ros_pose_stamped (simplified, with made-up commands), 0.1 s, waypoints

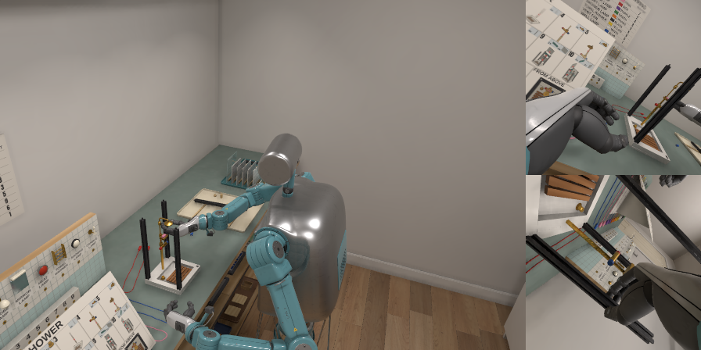R 582 22 196, 100 -4 -3, 4 100 0, 10, tips 8 33 124, 21 57 126, 5 58 124. L 347 303 111, 36 -89 -26, -93 -38 0, 31, tips 15 -23 125, 21 -70 125, 4 -70 125. Base. Camera -190 1142 1125, 28 -85 -46, -94 -34 6
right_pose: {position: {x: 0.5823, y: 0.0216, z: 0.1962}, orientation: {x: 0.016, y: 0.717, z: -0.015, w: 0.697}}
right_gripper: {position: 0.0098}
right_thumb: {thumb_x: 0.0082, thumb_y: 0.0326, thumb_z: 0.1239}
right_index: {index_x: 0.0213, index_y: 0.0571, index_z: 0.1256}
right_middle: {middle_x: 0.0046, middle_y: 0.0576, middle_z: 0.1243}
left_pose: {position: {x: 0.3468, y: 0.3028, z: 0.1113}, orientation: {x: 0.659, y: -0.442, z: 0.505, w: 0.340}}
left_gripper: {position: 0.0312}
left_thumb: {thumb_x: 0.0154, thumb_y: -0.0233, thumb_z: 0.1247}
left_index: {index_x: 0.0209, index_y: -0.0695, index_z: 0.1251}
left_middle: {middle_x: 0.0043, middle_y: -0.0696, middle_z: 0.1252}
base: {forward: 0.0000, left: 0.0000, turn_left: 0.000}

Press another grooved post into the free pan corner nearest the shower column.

right_pose: {position: {x: 0.5821, y: 0.0213, z: 0.1840}, orientation: {x: 0.015, y: 0.724, z: -0.019, w: 0.689}}
right_gripper: {position: 0.0000}
right_thumb: {thumb_x: 0.0170, thumb_y: 0.0546, thumb_z: 0.1163}
right_index: {index_x: 0.0202, index_y: 0.0425, index_z: 0.1201}
right_middle: {middle_x: 0.0048, middle_y: 0.0519, middle_z: 0.1217}
left_pose: {position: {x: 0.3486, y: 0.3024, z: 0.1115}, orientation: {x: 0.659, y: -0.444, z: 0.504, w: 0.338}}
left_gripper: {position: 0.0311}
left_thumb: {thumb_x: 0.0156, thumb_y: -0.0233, thumb_z: 0.1247}
left_index: {index_x: 0.0209, index_y: -0.0698, index_z: 0.1252}
left_middle: {middle_x: 0.0043, middle_y: -0.0693, middle_z: 0.1248}
base: {forward: -0.0006, left: 0.0004, turn_left: 0.000}
